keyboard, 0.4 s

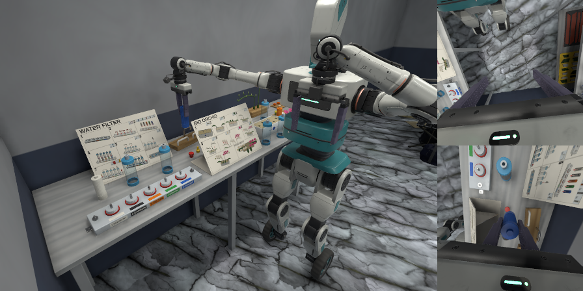R -201 439 1179, 0 100 0, -66 0 75, 41. L 300 330 679, 0 100 0, 66 0 -75, 128. Base. Camera 1516, -1 48 88, 100 2 0

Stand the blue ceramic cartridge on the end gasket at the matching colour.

R> x6 B 107 0 0.1
